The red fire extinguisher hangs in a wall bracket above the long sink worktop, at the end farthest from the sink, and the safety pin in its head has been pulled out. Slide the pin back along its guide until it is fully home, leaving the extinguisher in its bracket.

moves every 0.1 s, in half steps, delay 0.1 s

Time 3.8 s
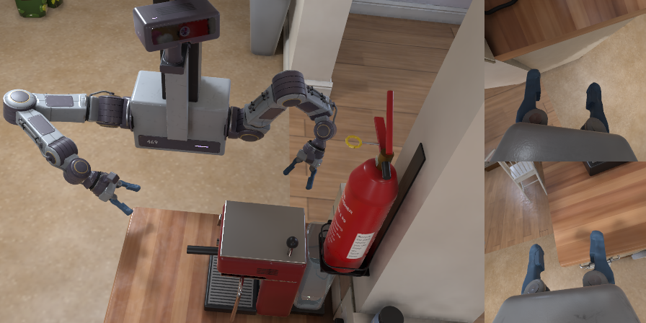C549 R450804467583554489487501401072e362763517 L573806493462581455422498563072e555721505

hold
R500498500 L500498500
R500490500e500490500 L500490500e500490500
R500480500e500480500 L500480500e500480500
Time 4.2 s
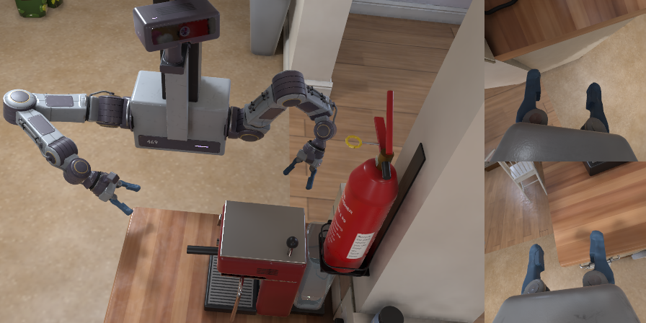C549 R450804467583554489487501401072e362762517 L572806493462581455422498563072e555720505

R500468500e500468500 L500468500e503468499
R500460500e500458500 L500460500e503458499
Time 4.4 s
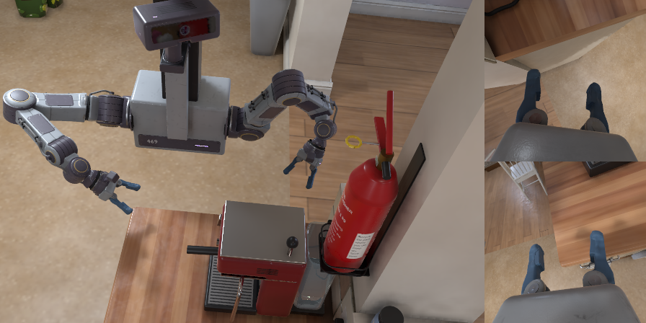C549 R450802467583554489487501401072e362760517 L573804493462581455422498563072e555718505

R500448500e500450500 L500448500e499450502
R500440500e499446502 L500440500e494444504
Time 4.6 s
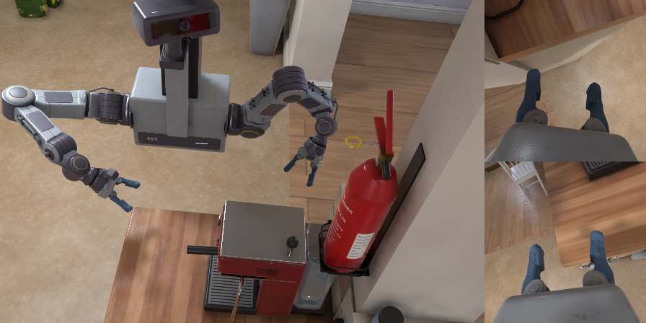C549 R450797467583554489487501401072e362756517 L572799493462581455422498563072e555714505

R500436500e501444503 L500436500e491442505
R500440500e499446502 L500440500e495444502
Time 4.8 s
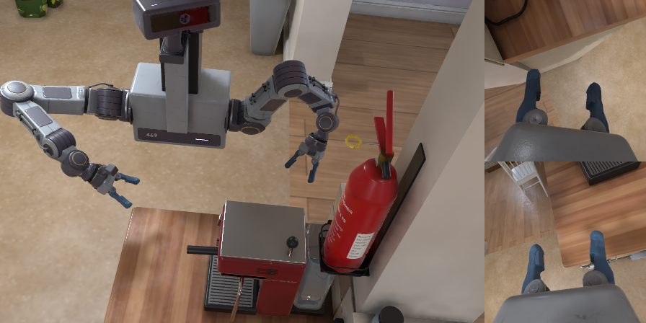C549 R450792467583554489487501401072e362751518 L572793493462581455422498563072e554709506

R500444500e500446500 L500446500e500446500
R500444500e500446500 L500444500e500446500
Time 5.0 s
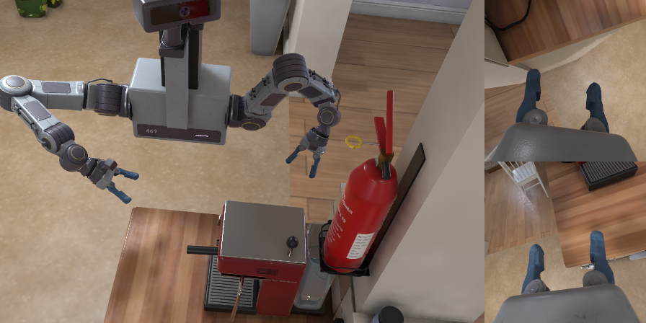C549 R450788467583554489487501401072e362746518 L572789493462581455422498563072e554704506

R500448500e500446500 L500448500e502446501
R500446500e500446500 L500446500e500446500
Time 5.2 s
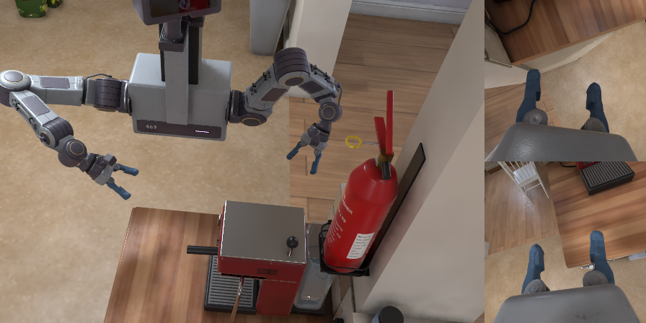C549 R450782467583554489487501401072e362742518 L572783493462581455422498563072e553699506

R500446500e500446500 L500446500e500446500
R500448500e500446500 L500448500e501448498
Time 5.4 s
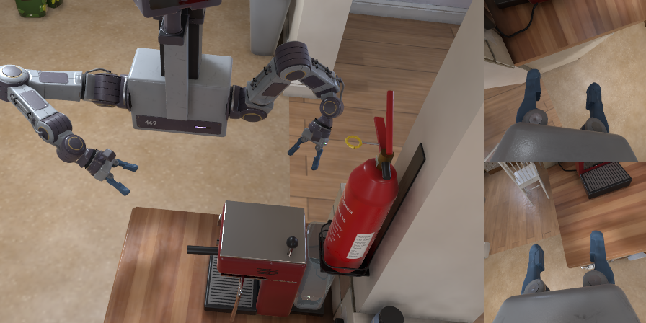C549 R450777467583554489487501401072e362737518 L572779493462581455422498563072e554695506

R500446500e500446500 L500446500e500448500
R500450500e500448500 L500448500e500448500
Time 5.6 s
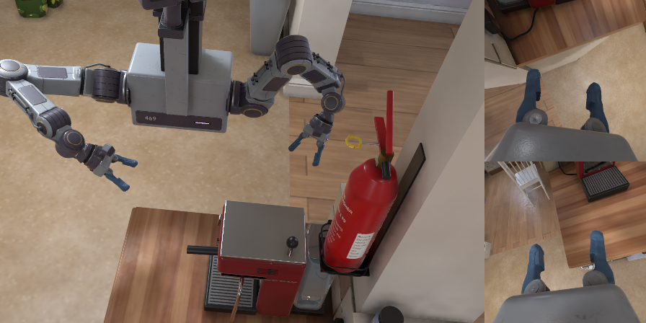C549 R450773467583554489487501401072e362732518 L572774493462581455422498563072e554690506

R500446500e500448500 L500446500e499446502
R500450500e501448498 L500450500e503448499
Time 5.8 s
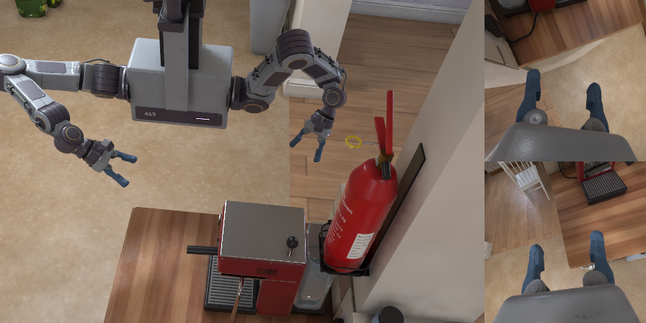C549 R450769467583554489487501401072e362728518 L572771493462581455422498563072e553686506

R500448500e500446500 L500448500e503448499
R500448500e500446500 L500448500e500448500
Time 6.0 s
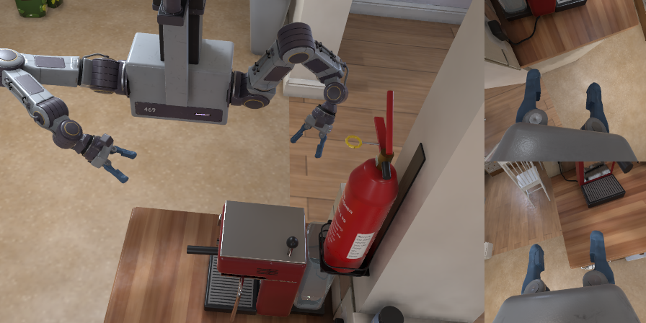C549 R450765467583554489487501401072e362723518 L572766493462581455422498563072e554681506

R500446500e500448500 L500446500e499448502
R500448500e500448500 L500448500e500448500
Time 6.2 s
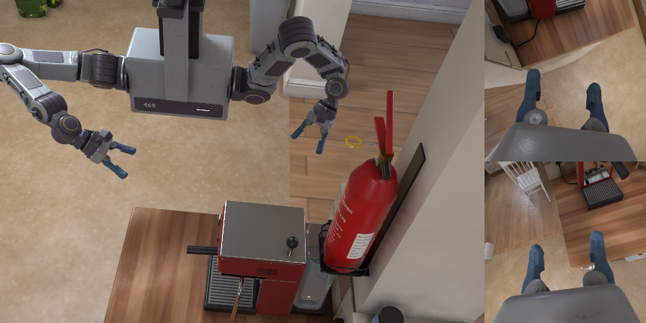C549 R450760467583554489487501401072e362719518 L572762493462581455422498563072e554677506

R500448500e500448500 L500448500e500448500
R500450500e500448500 L500450500e503448499
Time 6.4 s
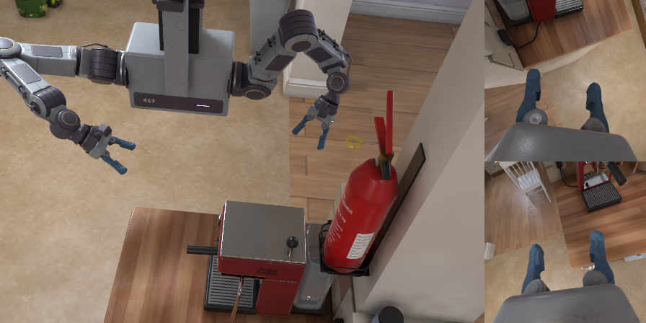C549 R450756467583554489487501401072e362714518 L572757493462581455422498563072e554672506

R500448500e500448500 L500448500e500448500
R500448500e500448500 L500448500e500448500
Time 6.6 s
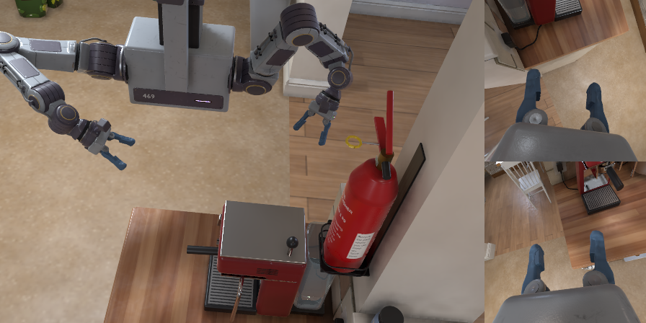C549 R450752467583554489487501401072e362710518 L572753493462581455422498563072e554668506

R500448500e500448500 L500448500e500448500
R500452500e501448498 L500452500e503450499
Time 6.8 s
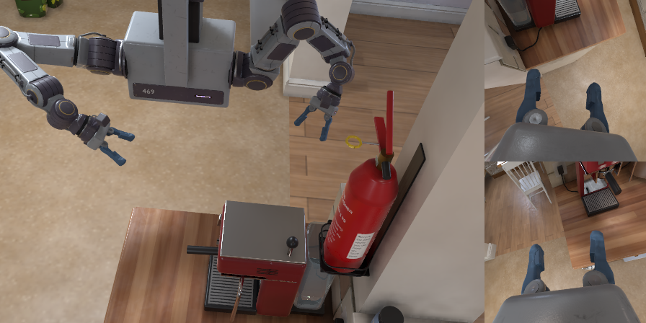C549 R449746467583554489487501401072e362705518 L572747493462581455422498563072e554663506

R500458500e499450497 L500458500e509452495
R500468500e500460496 L500470500e509462495
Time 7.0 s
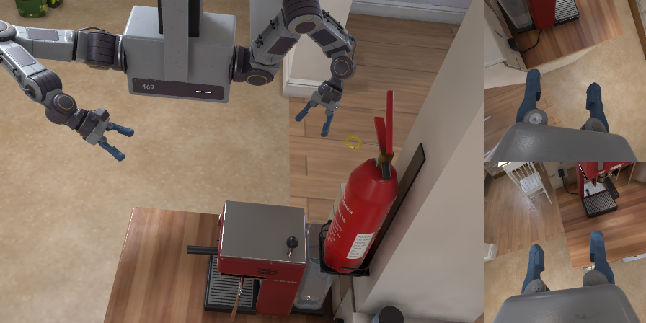C549 R450742467583554489487501401072e362701518 L572743493462581455422498563072e554659506

R500480500e501474498 L500480500e506476496
hold
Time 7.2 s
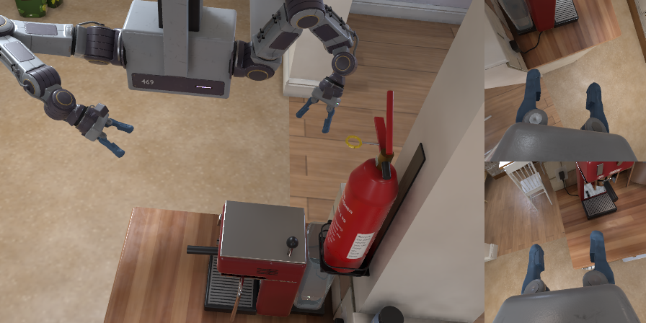C549 R450740467583554489487501401072e362698517 L573742493462581455422498563072e555656505

L500496500
hold
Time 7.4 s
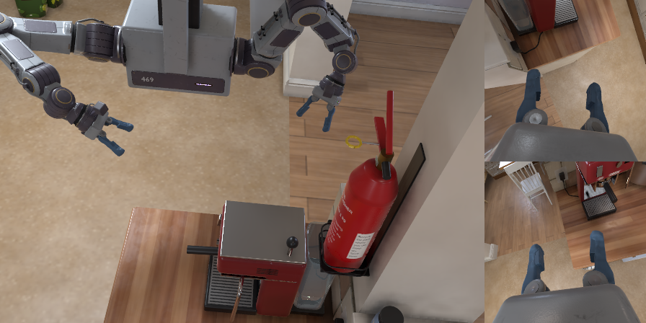C549 R450740467583554489487501401072e362698517 L573741493462581455422498563072e555656505

hold
B502498500
B510490499
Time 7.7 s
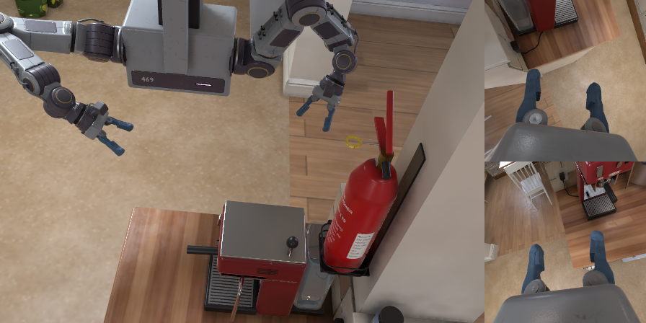C549 R450740467583554489487501401072e362698517 L573741493462581455422498563072e555656505

B521479497
B531469496
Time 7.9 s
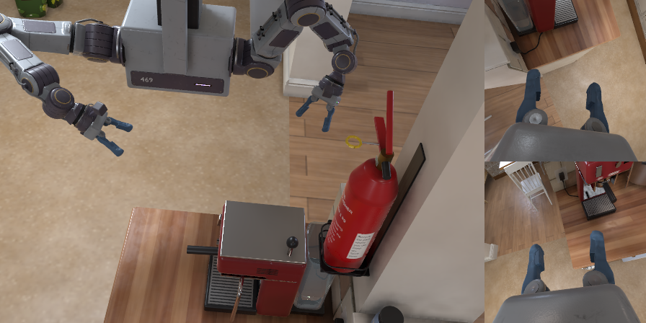C549 R447740465583554489487501401072e358698514 L570741491462581456422498563072e550656501

B537463495
B539460495
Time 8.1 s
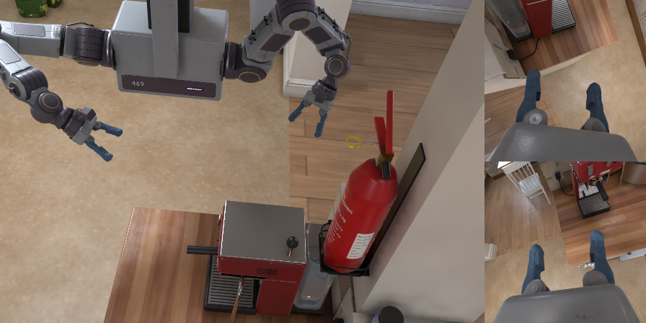C549 R439740459583554489486501401072e349698508 L562741483461581456423498564072e542656493

B537462495
B531469496
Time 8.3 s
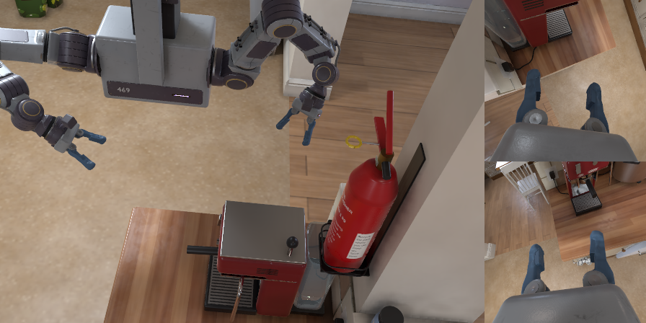C549 R426740449583554488485501401072e340698501 L550741473461581456423498564072e533656485

B522478497
B511490498
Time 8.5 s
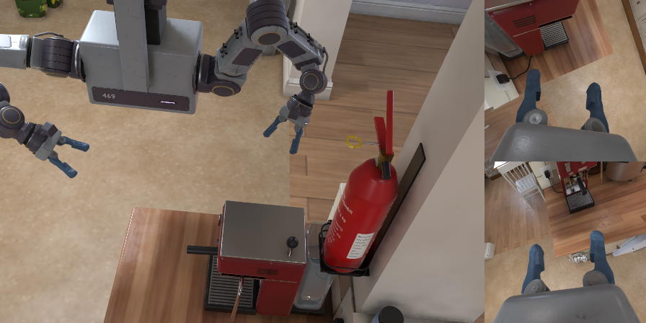C549 R422739445583554487485501401072e334698497 L545741468461581456424498565072e527656480

hold
hold
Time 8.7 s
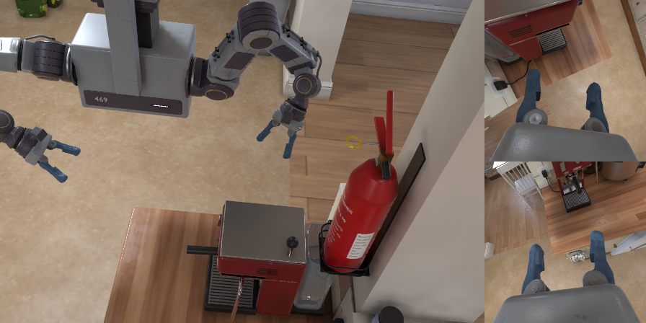C549 R419739444583554487484501401072e334698496 L543741466461581456424498565072e526656479

hold
hold
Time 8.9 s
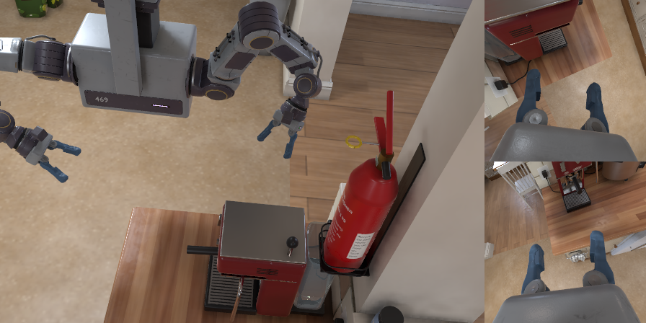C549 R420740444583554487484501401072e334698496 L544741467461581456424498565072e526656479

hold
E505505
E526524
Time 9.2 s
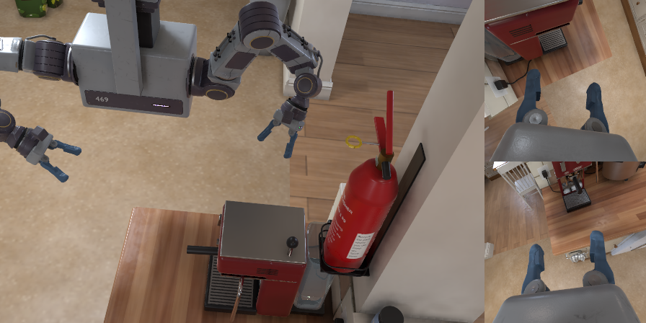C549 R420740444583554487484501401072e334698496 L544741467461581456424498565072e526656479

E557553
E586580
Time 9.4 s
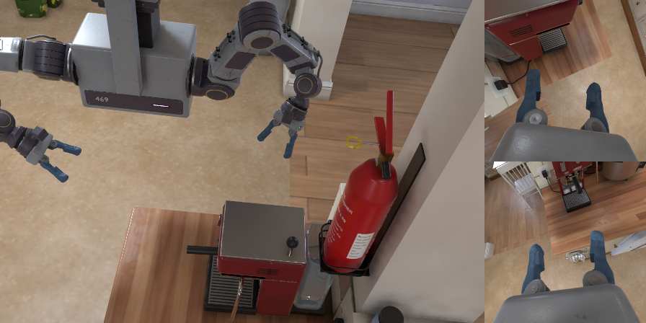C549 R420740444583554487484501401072e334698496 L544741467461581456424498565072e526656479

E599592
E591585
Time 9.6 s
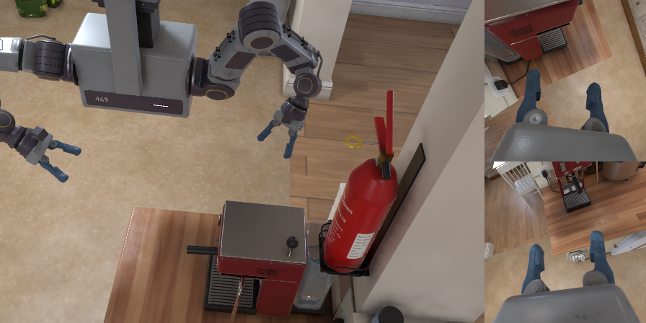C549 R420740444583554487484501401072e334698496 L544741467461581456424498565072e526656479

E563559
hold
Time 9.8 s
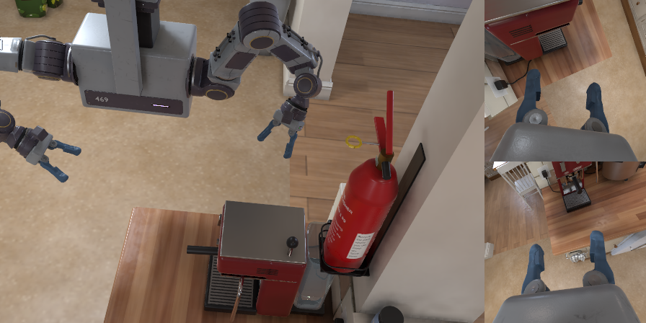C549 R420740444583554487484501401072e334698496 L544741467461581456424498565072e526656479

hold
hold
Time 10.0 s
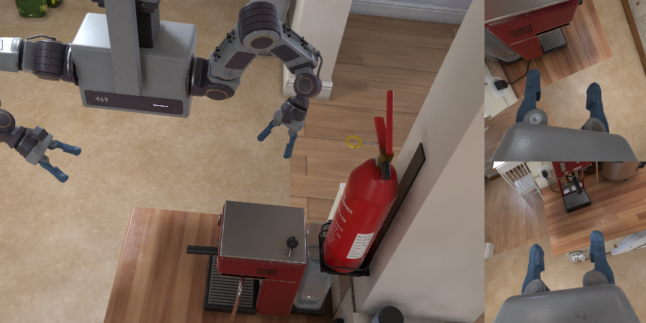C549 R420740444583554487484501401072e334698496 L544741467461581456424498565072e526656479

hold
hold
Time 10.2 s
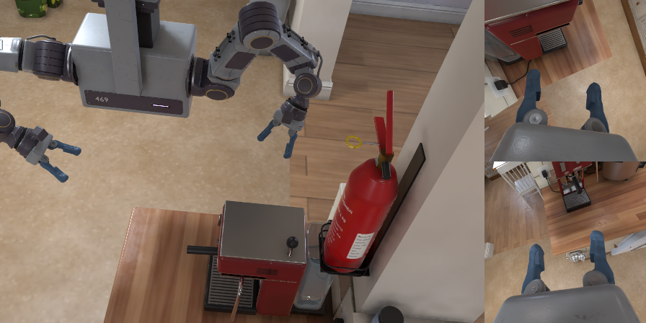C549 R420740444583554487484501401072e334698496 L544741467461581456424498565072e526656479

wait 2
Le499494511
Le495488526
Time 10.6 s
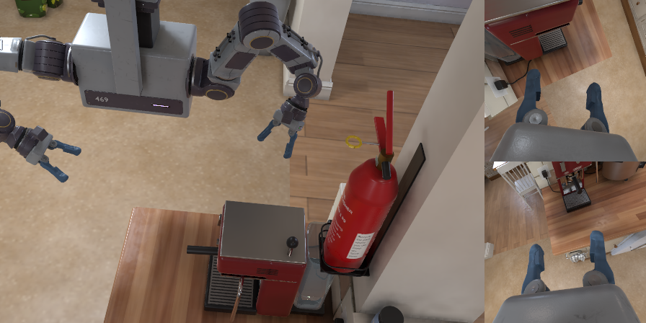C549 R420740444583554487484501401072e334698496 L544741467461581456424498565072e526656480

L502500499500500500460e494484538
L504488482499496496460e480486526
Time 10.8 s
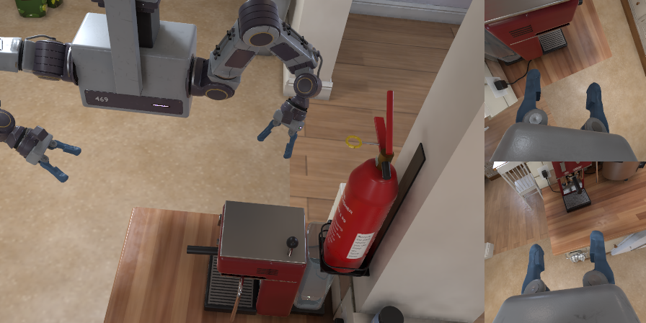C549 R420740444583554487484501401072e334698496 L544741467460581456424498565072e526655483

L509472460497490490460e461484518
L514452433494482482500
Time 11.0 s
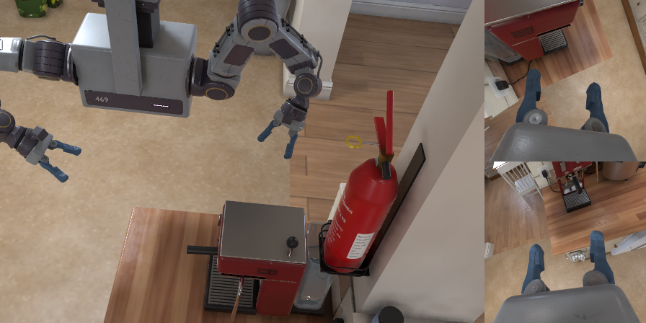C549 R420740444583554487484501401072e334698496 L545738463465582455422501562063e523653484

L519436414492476476460
L521426403492472473460
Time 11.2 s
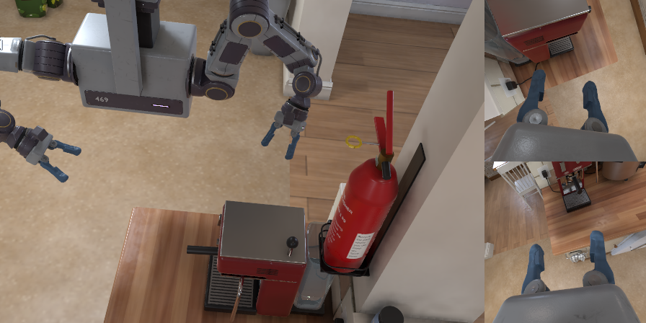C549 R420740444583554487484501401072e334698496 L546733455474583451418508556045e517652485

L521420397492470473460
L518418397490470475460
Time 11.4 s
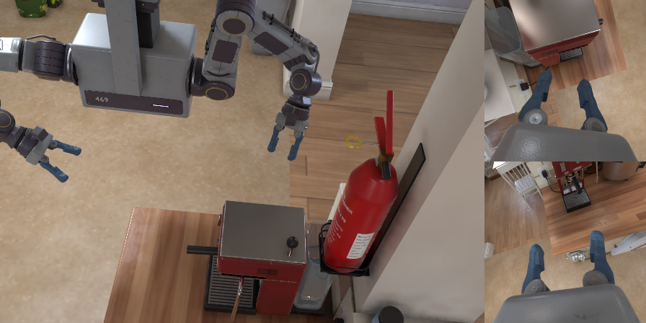C549 R420740444583554487484501401072e334698496 L548728449482584449415513551032e509651484

L517416398490472475500
L512416399489474476500
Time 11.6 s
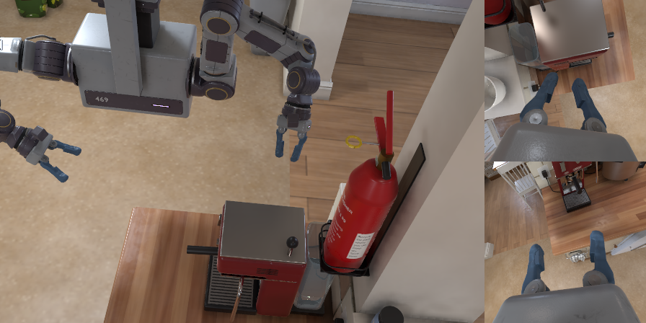C549 R420740444583554487484501401072e334698496 L550721440493584446412521543014e502651483

L507414398489476476500
L502414399490476477500
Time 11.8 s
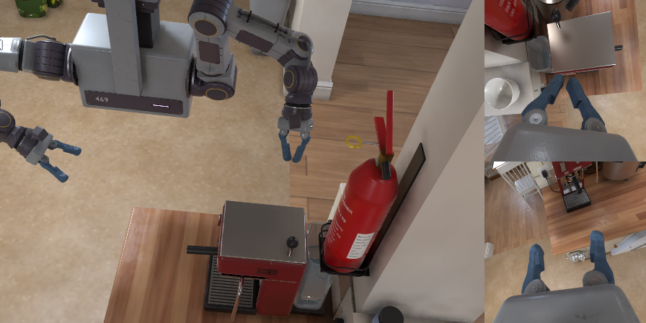C549 R420740444583554487484501401072e334698496 L551713431503582443411528536000e497652482

L501412400491476479500e452518477
L499410402490478480500e465514481
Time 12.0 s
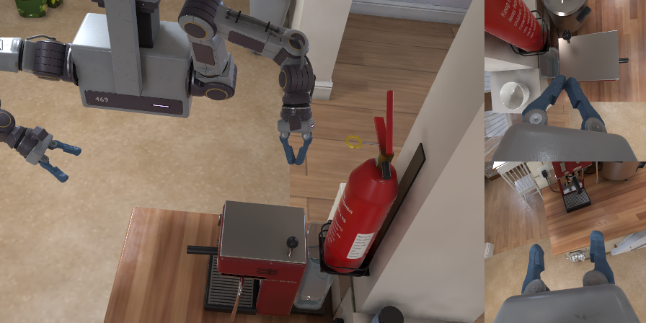C549 R420740444583554487484501401072e334698496 L551706423512581442411534529000e493654480

L496410404491480482500e480510488
L494406408489478483500e494504492
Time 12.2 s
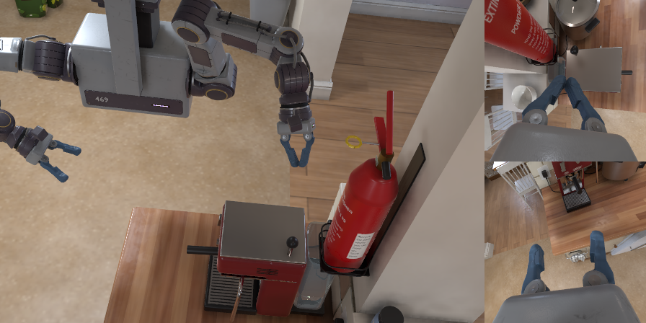C549 R420740444583554487484501401072e334698496 L551696413522578442411541522000e491655479

L495402412490478485500
L500394422490476487500
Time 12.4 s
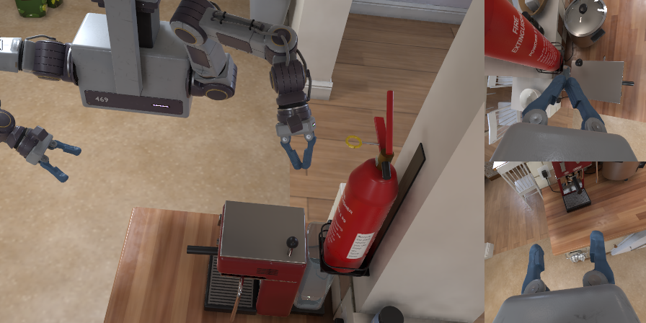C549 R420740444583554487484501401072e334698496 L550688405529576442412545515000e491655478

L506392429490476490500e539494492
L511388443488476497500e556488504
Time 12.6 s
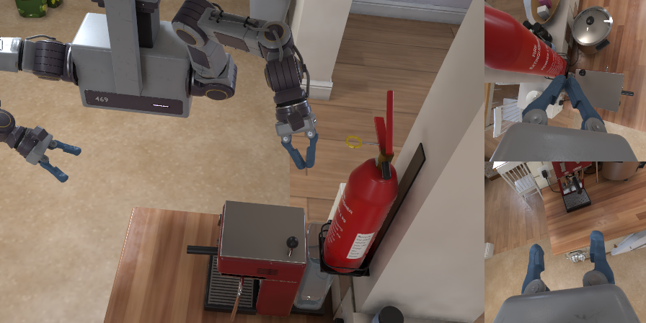C549 R420740444583554487484501401072e334698496 L550681401534574442412547509000e494655477

L516388455484478502500e569486510
L518394471484480505500e567490508
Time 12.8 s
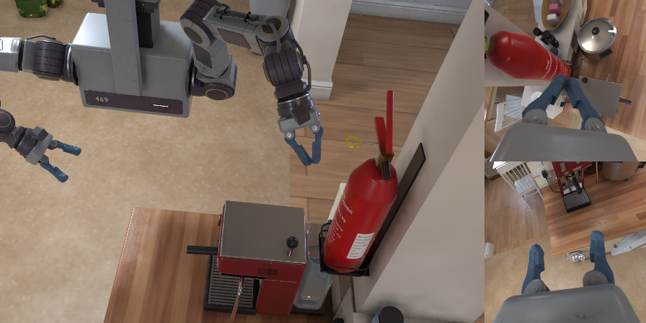C549 R420740444583554487484501401072e334698496 L551671397538572442412547501000e500653478

L519408482483484508500
L518430491485490507500
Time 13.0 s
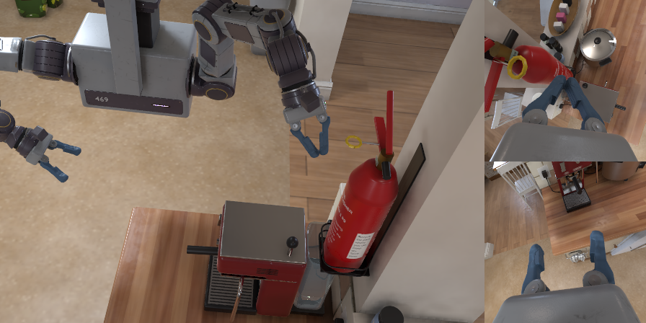C549 R420740444583554487484501401072e334698496 L553663395539570441411545495000e505653478

L515450496488494507500
L510472497
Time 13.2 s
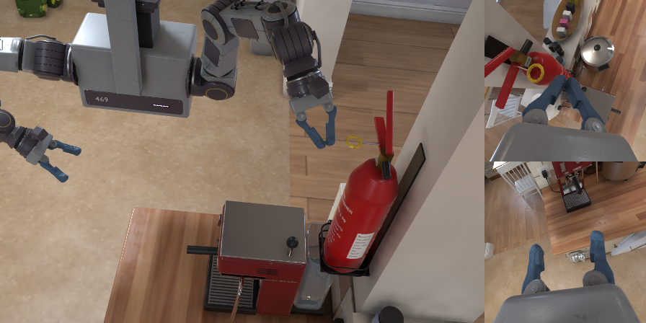C549 R420740444583554487484501401072e334698496 L554657394539569438410543491000e509653478

L507486499496498501500
hold
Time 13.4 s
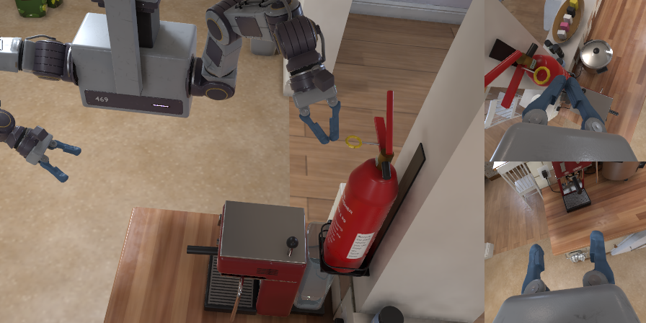C549 R420740444583554487484501401072e334698496 L555656394539568438410542490000e510653478

hold
L500500500
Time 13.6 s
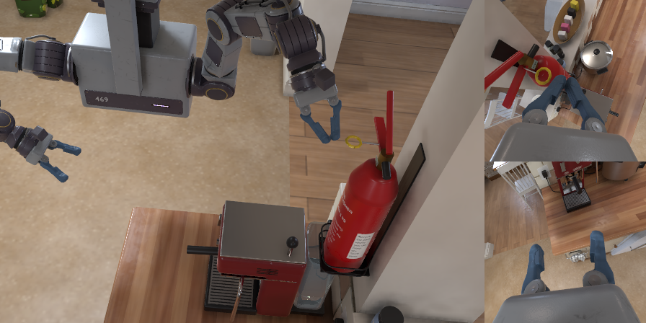C549 R420740444583554487484501401072e334698496 L555656394539568438410543490000e510653478

hold
L502502499
L503504498
L508508497
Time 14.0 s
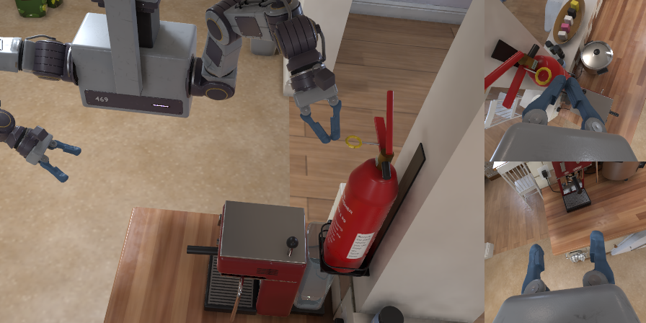C549 R420740444583554487484501401072e334698496 L555657394539568438410543490000e510653478

L510508497
L510508497
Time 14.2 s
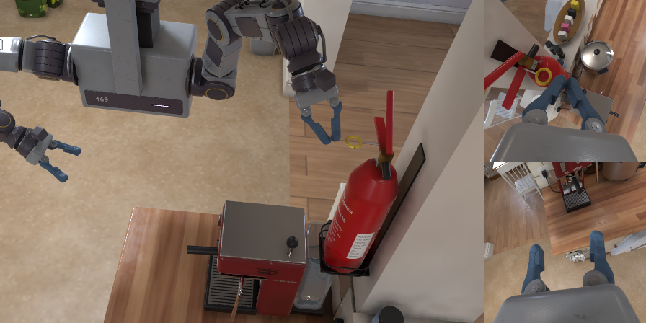C549 R420740444583554487484501401072e334698496 L556657394539568438410543490000e510653478

L513506497
L513504497
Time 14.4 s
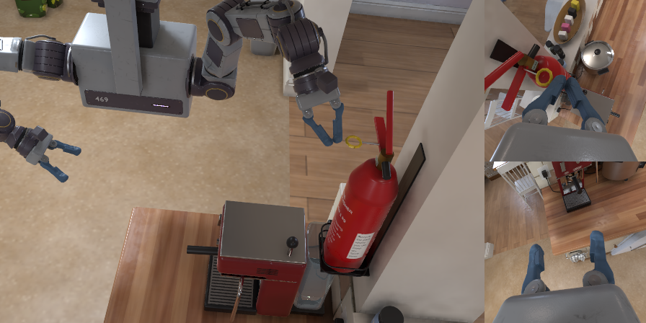C549 R420740444583554487484501401072e334698496 L557658394539568438410543490000e510653478

L514500499e509500505
L513500500
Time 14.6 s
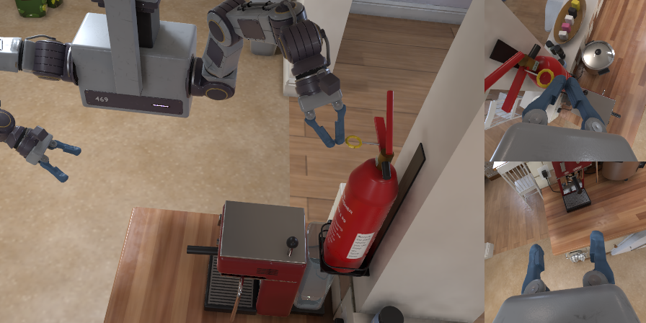C549 R420740444583554487484501401072e334698496 L558658393539568438410543490000e511653478

L513500500
L514500499
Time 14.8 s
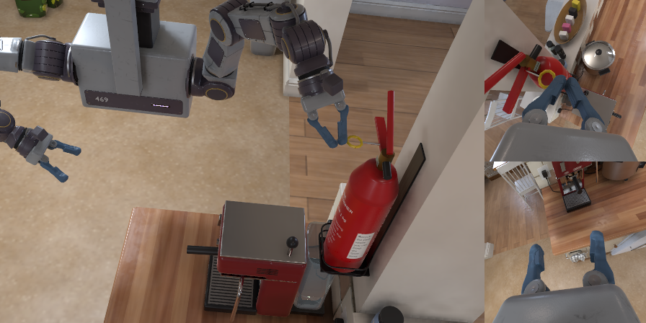C549 R420740444583554487484501401072e334698496 L559658393539568438410543490000e512653478

L514500499
L514500499
